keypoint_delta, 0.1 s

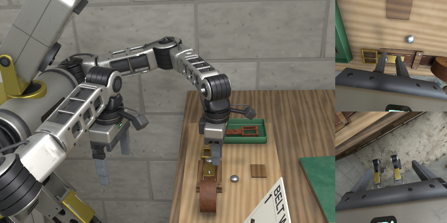R -155 602 852, 0 100 0, -31 0 -95, 110. L 92 706 1009, 0 100 0, -25 0 -97, 26. Camera 764, -3 48 87, 100 6 0

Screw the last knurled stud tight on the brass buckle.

R500500500 L516501479521500491477500508
